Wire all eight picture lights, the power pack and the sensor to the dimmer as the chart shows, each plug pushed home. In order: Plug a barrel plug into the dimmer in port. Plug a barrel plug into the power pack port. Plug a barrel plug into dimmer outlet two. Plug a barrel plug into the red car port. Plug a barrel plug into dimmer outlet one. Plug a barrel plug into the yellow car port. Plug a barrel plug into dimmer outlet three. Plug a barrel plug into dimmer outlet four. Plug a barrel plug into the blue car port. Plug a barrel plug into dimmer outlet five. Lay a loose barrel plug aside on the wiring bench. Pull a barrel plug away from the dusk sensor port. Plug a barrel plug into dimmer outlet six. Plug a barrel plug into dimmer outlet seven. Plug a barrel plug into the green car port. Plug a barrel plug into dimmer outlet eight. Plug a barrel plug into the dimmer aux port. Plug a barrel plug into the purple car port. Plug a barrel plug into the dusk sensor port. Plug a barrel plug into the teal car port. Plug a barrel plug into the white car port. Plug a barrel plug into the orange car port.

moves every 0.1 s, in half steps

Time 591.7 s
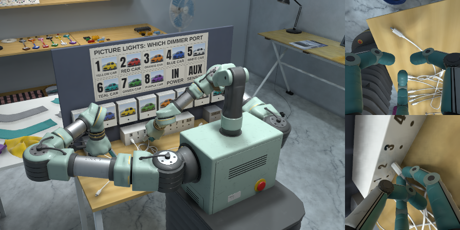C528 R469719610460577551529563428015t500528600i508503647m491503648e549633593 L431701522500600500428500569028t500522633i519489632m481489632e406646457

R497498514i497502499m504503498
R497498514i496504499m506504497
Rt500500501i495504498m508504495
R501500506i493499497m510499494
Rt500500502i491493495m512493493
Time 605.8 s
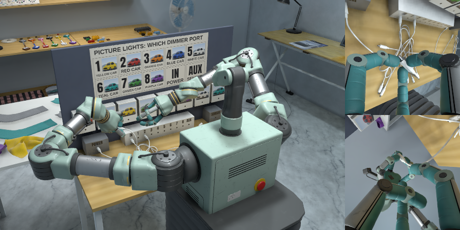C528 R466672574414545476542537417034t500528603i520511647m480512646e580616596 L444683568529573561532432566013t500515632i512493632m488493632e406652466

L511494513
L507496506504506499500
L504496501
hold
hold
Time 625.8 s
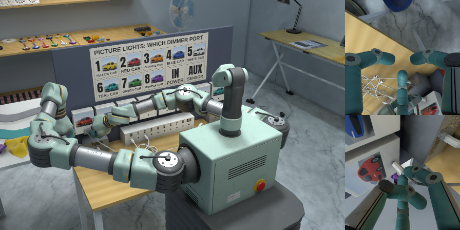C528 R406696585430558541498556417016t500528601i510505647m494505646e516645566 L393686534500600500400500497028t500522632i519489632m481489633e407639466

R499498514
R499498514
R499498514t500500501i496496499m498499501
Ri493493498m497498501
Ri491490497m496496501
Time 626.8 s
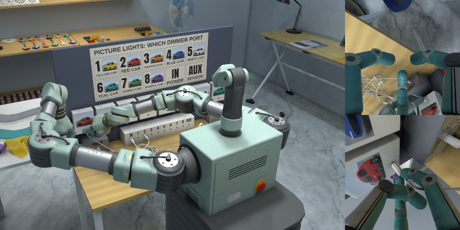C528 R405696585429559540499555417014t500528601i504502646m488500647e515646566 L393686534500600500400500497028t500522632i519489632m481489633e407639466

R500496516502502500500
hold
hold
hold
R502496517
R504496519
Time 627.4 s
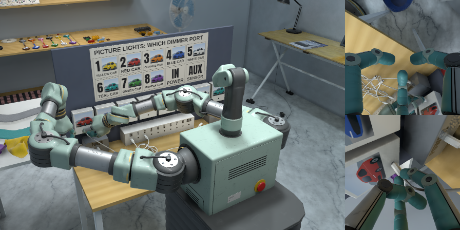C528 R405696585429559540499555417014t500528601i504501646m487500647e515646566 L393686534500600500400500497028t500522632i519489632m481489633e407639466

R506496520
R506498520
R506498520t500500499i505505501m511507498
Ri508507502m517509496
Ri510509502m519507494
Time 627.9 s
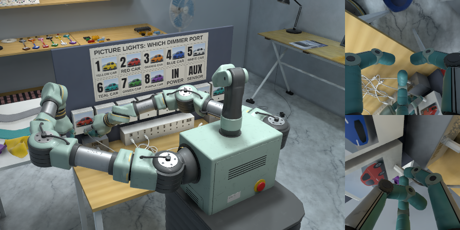C528 R405696587429558541498556417019t500528600i510507648m493510647e516646567 L393686534500600500400500497028t500522632i519489632m481489633e407639466

Rt500500501m519502493
Ri500500499m516495492
Rt500500502i494495499m512488492
hold
hold
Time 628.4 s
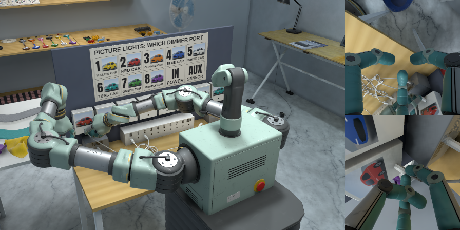C528 R405696587429558540498556417018t500528602i513506648m497508647e516646566 L393686534500600500400500497028t500522632i519489632m481489633e407639466

R505498503m492491500
R504498501t500500499m490488499
R504496499t500500498m489488498
R502496499m491487498
Rm500499500
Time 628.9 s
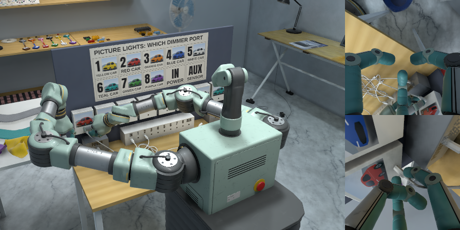C528 R405696587430558541498556417020t500528600i509505647m485494645e516645566 L393686535500600500400500497028t500522632i519489632m481489633e407639466

R504496493t500500501m505506502
Rm508509501
Rt500500502
Ri498499499m507507499
Ri497498499m510509499
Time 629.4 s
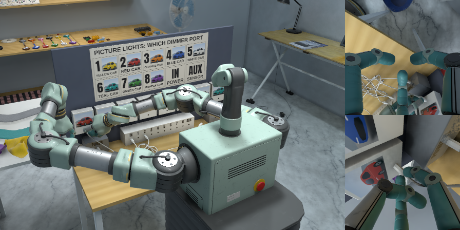C528 R405696586430558541498556417016t500528602i509505647m490503647e516645566 L393686534500600500400500497028t500522632i519489632m481489633e407639466

Rm513511498
Rt500500499m513509497
Rt500500498m510504497
Rm507499496
hold
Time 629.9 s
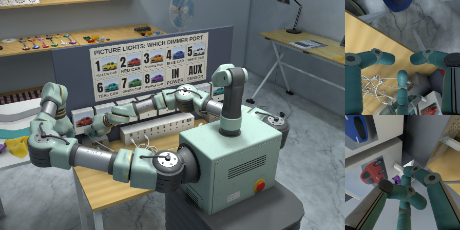C528 R405696586430558541498556417016t500528601i510504648m497509647e516645566 L393686534500600500400500497028t500522632i519489632m481489633e407639466

hold
hold
R502496500
R502494499
R500490498
R500488498
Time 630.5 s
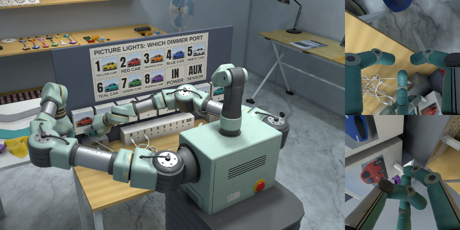C528 R405696586430558541498556417017t500528601i511504648m498509646e516645566 L393686534500600500400500497028t500522632i519489632m481489633e407639466

hold
Rm492491501
Rm488488501
Rm487488501
Rt500500501m495497501
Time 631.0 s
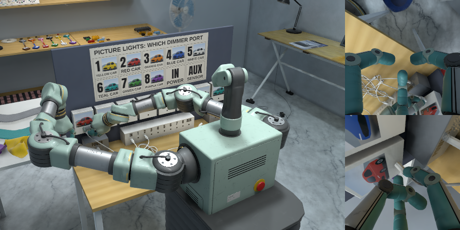C528 R405695586430558541498556417019t500528601i509505648m486497647e516644566 L393686534500600500400500497028t500522632i519489632m481489633e407639466

Rm503504500
Rt500500502m507506500
Ri508504500m496510499
Ri509505500m494508500
Ri509505499m493506500
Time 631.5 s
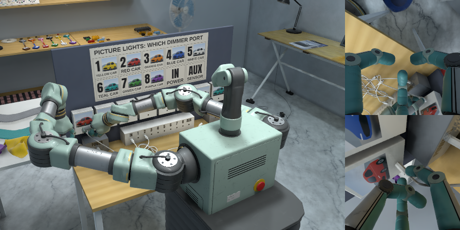C528 R405695586430558541498556417025t500528603i515508647m486507647e516644566 L393686534500600500400500497028t500522632i519489632m481489633e407639466

Rt500500499i507505500
Rt500500498i502501500
Ri499500500
hold
hold
Rt500500501
Rt500500502
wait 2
R505500497
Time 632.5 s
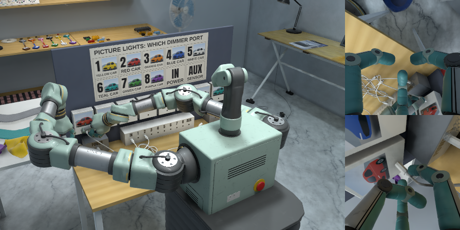C528 R405695586430558541498556417028t500528603i517510647m484509647e516644566 L393686534500600500400500497028t500522632i519489632m481489633e407639466

R506504493
R506506491
R506506491
hold
hold
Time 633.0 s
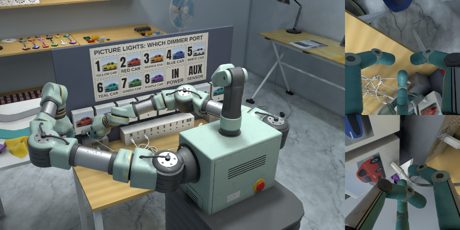C528 R405697585430558541498556417028t500528603i516510647m484509647e516645566 L393686534500600500400500497028t500522632i519489632m481489633e407639466

hold
Ri492495500m508495500
Ri490494500m509495500
hold
Ri495497499
Ri496498499m505498499
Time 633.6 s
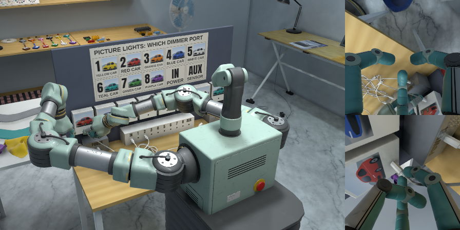C528 R405697585430558541498556417017t500528603i510505648m490505648e516645566 L393686534500600500400500497028t500522632i519489632m481489633e407639466

Ri494497497m507497497
Ri491497496m509496496
Rt500500499i489496494m511496494
Ri488496493m512496493
Ri486496492m513496493
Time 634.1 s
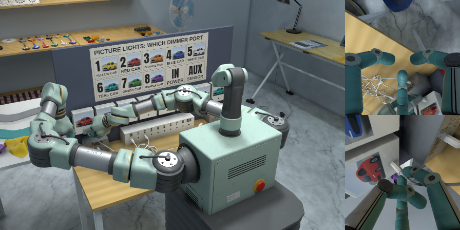C528 R405697585430558541498556417015t500528602i509503647m492503647e516645566 L393686534500600500400500497028t500522632i519489632m481489633e407639466

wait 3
R503498503
R501496506
R500496508
R500496510
R499496512i498500500m502501500
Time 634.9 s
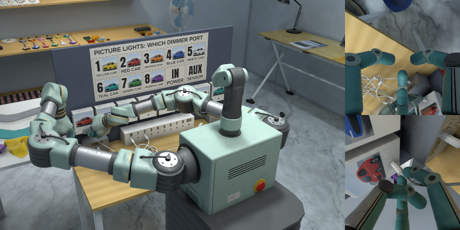C528 R405696585430558541498556417015t500528602i509504647m492504647e515646565 L393686534500600500400500497028t500522632i519489632m481489633e407639466

R499496514i496500499m503501499
Ri495499499m504500498
Rt500500501i492497497m507497497
Ri490495496m509495496
Ri488492494m511493494
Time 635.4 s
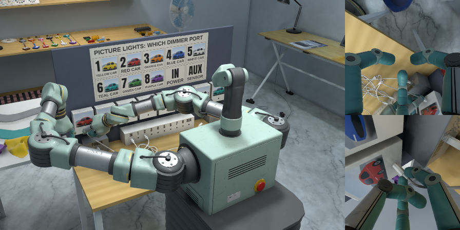C528 R404696586430558541498556417018t500528603i509506648m491506648e515646565 L393686534500600500400500497028t500522632i519489632m481489633e407639466

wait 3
R502496509
hold
R502496511
R501496513
Ri498499498m503500499
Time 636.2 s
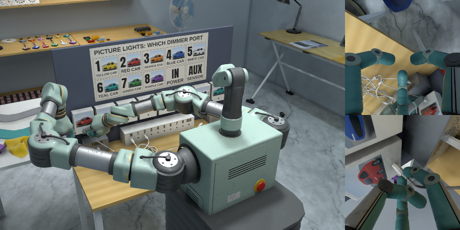C528 R404696586430559540499555417016t500528603i509505648m491504647e515646565 L393686534500600500400500497028t500522632i519489632m481489633e407639466

Ri496499497m505499498
Ri495498496m507498497
Ri492495495m509495496
Rt500500499i490492495m511493495
Rt500500498i488489494m512490494
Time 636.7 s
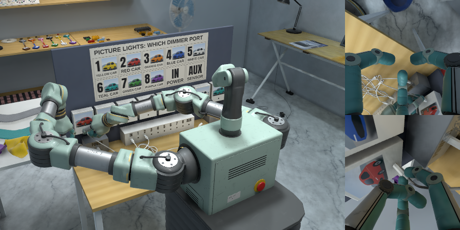C528 R404696586430559540499556417017t500528602i510506647m492506647e515646565 L393686534500600500400500497028t500522632i519489632m481489633e407639466

R502498509
hold
R504498509
R505498505t500500501i496501499m502501499
R507496504t500500502i494501498m503502498
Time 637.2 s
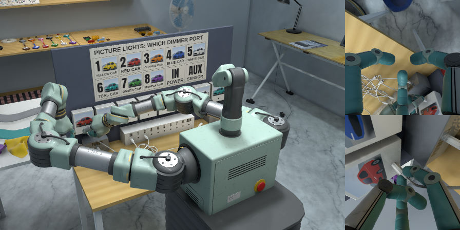C528 R404696586430558541498556417016t500528601i510504648m491504648e515646565 L393686534500600500400500497028t500522632i519489632m481489633e407639466

R508496500i491503497m504503497
R508498494i490501496m507501496
R509498490i489499494m510499494
Rt500500499i488497494m513497494
hold
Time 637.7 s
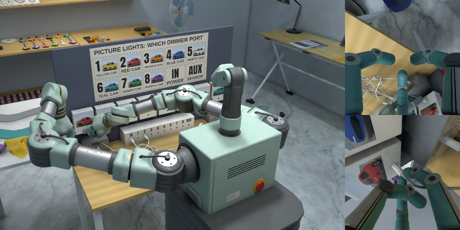C528 R405697586430558541498556417016t500528602i508505647m490505647e516645566 L393686534500600500400500497028t500522632i519489632m481489633e407639466

R506496491
hold
hold
Ri510506500m490506500
Ri509505499m491505499
Rt500500501i509505499m491505499
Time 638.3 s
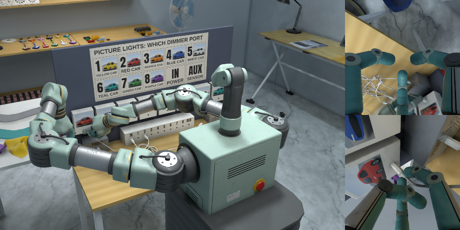C528 R405697585430558541498556417023t500528602i512507646m486507646e516645566 L393686534500600500400500497028t500522632i519489632m481489633e407639466

Ri510506500m491506500
Ri506504501m496503501
Rt500500499i503502501m499502501
Rt500500498
hold
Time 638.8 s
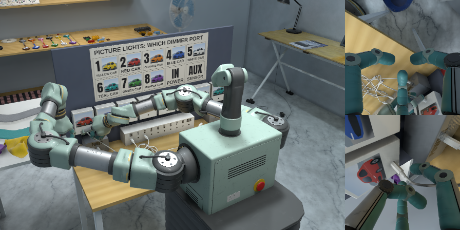C528 R405696585430558541498556417034t500528601i520511647m480511647e516645566 L393686534500600500400500497028t500522632i519489632m481489633e407639466

hold
R519478496
R538458496t500500501
R565436494t500500502
R584428491500498502500e564420552
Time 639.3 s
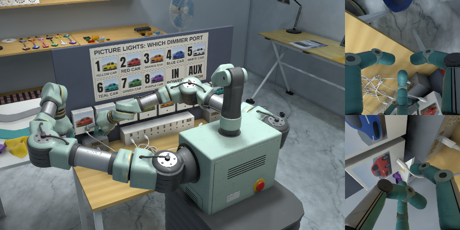C528 R412689584430558541498556417034t500528602i520511647m480511647e520639571 L393686534500600500400500497028t500522632i519489632m481489633e407639466

R598428486497496503500
R603432483495494505500
R607440480492494506500
R609446480492492508500
R611452481491490510500e603466553
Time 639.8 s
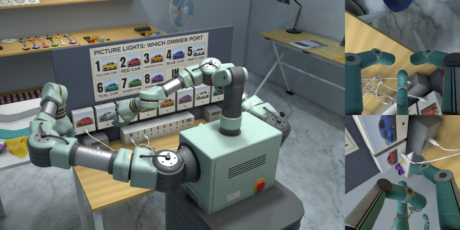C528 R435675581425556535499553415034t500528603i520511647m480511647e540623584 L393686534500600500400500497028t500522632i519489632m481489633e407639466

R612456485491490510500
R615460490491490510500
R620466497490492508500e619492544
R621472508492492506500
R622476516492494506500e630500532
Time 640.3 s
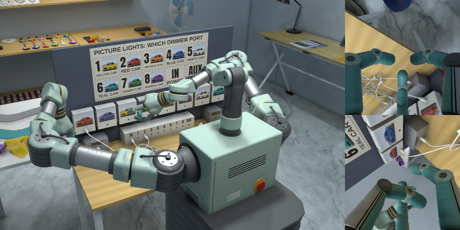C528 R461668580419552527501547412034t500528603i520511647m480511647e567619594 L393686534500600500400500497028t500522632i519489632m481489633e407639466

R620482522495494505500
R620482524495494505500e638510516
R619486526495494503500
R619486527495494503500e643516496
R616490531495494503500
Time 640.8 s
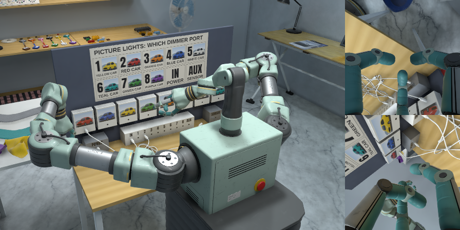C528 R488665586416550521504544410034t500528603i520511647m480511647e598621598 L393686534500600500400500497028t500522632i519489632m481489633e407639466

R615490535e643518476
R616494539495496503500e640518465
R612494540
R598494539498496501500
R577496532
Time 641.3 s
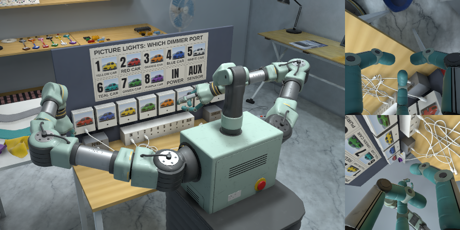C528 R512663595415549517505542409034t500528603i520511647m480511647e630625590 L394686534500600500400500497028t500522632i519489632m481489633e407639466

R545496521
R519498508498500500500
hold
hold
hold
hold
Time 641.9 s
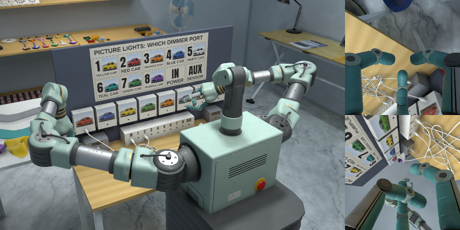C528 R515663597415549517506541409034t500528603i520511647m480511647e636627587 L394686534500600500400500497028t500522632i519489632m481489633e407639466

hold
hold
hold
R500498498
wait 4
L526498494500496500500
L552500489500492500500
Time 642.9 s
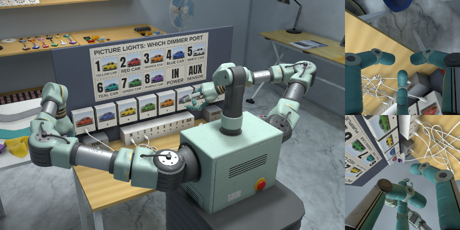C528 R515663597415549517506541409034t500528603i520511647m480511647e636627587 L394686534500600500400500497028t500522632i519489632m481489633e407639466

L584504484500486500500
L601506482500484500500
L613510483500482500500
L614512485500482498500
L615516492500482498500
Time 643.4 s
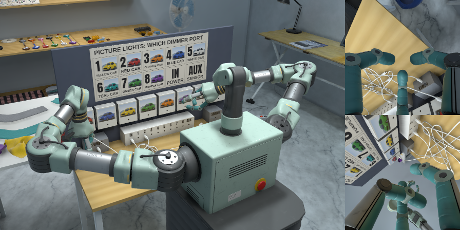C528 R515663597415549517506541409034t500528603i520511647m480511647e636627587 L416688531499600500401499485028t500522632i519489632m481489633e406643463

L615520500500482498500
L615524510500482500500
L613526516500484498500
L610528523499484498500
L608530529499484498500
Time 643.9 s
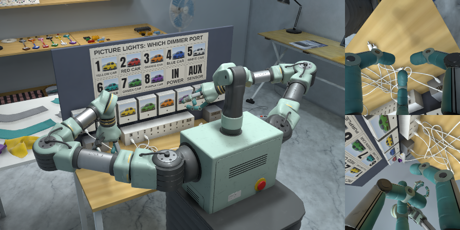C528 R515663597415549517506541409034t500528603i520511647m480511647e636627587 L442694534499600500404499472028t500522632i519489632m481489633e408648474

L604536536500484500500
L602540540500486500500
L598544539500488498500
L596546537500488498500
L595550534502488499500
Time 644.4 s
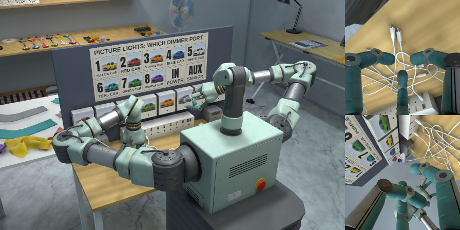C528 R516664597415549517506541409034t500528603i520511647m480511647e636627587 L464704543500600499408499461028t500522632i519489632m481489633e415657495

L593556532502488500500
L589564525502488500500
L584570517500490500500
L570568510500492498500
R499498496 L552558504500494498500
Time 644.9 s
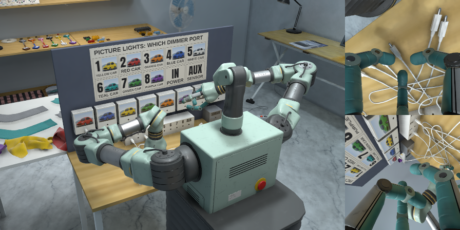C528 R516663597415549517506541409034t500528603i520511647m480511647e636627587 L484719549499600499411499453028t500522632i519489632m481489633e427670511

L529536500
hold
hold
hold
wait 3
L497498495
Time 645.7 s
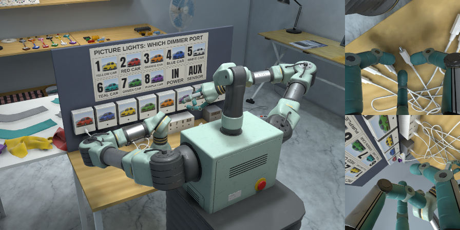C528 R516664597415549517506541409034t500528603i520511647m480511647e636627587 L488723549500600500412500452028t500522632i519489632m481489633e429674513

hold
hold
hold
hold
hold
L499510496
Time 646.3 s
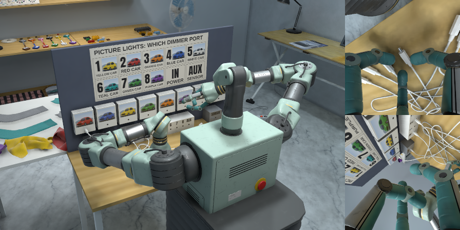C528 R516664597415549517506541409034t500528603i520511647m480511647e636627587 L487724549500600500412500452028t500522632i519489632m481489633e429674512

L499520494500498500500
L500524492
L499518496
L499512498
L499508498
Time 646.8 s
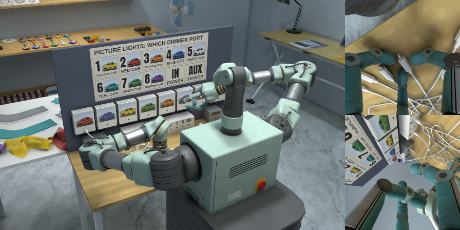C528 R516664597415549517506541409034t500528603i520511647m480511647e636627587 L487728549500600500413500451028t500522632i519489632m481489633e429677511

hold
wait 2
Lt500496500i497502500m504502500
Lt500495500i496503500
Lm504503500
Lt500496500i496502500m504503500
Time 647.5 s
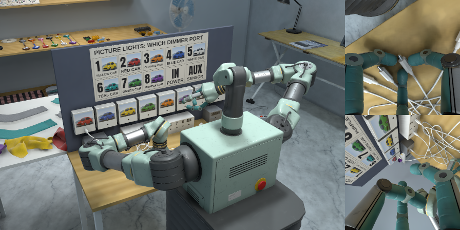C528 R516664597415549517506541409034t500528603i520511647m480511647e636627587 L487729548500600500413500451020t500518632i516491633m484491633e429677511

Lt500497500i496502500m504503500
Lt500501500i496502500m501500500
Lt500500499i499501499m501501499
Lt500498498i497502497m503502497
Lm504502497
